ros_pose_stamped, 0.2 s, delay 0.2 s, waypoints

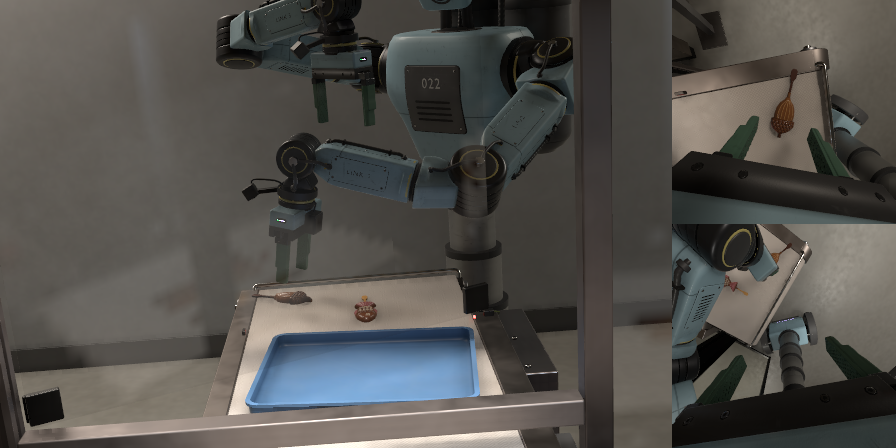R 325 -29 302, 0 0 -100, 0 -100 0, 110. L 498 -19 60, 6 -16 -99, -93 -36 0, 68. Camera 1508 1162 547, -67 -70 -26, -71 70 -8
right_pose: {position: {x: 0.3249, y: -0.0289, z: 0.3020}, orientation: {x: -1.000, y: 0.000, z: 0.000, w: 0.000}}
right_gripper: {position: 0.1100}
left_pose: {position: {x: 0.4983, y: -0.0186, z: 0.0599}, orientation: {x: 0.822, y: -0.563, z: 0.072, w: 0.048}}
left_gripper: {position: 0.0682}

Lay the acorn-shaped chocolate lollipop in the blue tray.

right_pose: {position: {x: 0.3250, y: -0.0287, z: 0.3019}, orientation: {x: -1.000, y: 0.000, z: 0.000, w: 0.000}}
left_pose: {position: {x: 0.4993, y: -0.0184, z: 0.0207}, orientation: {x: 0.825, y: -0.558, z: 0.075, w: 0.051}}
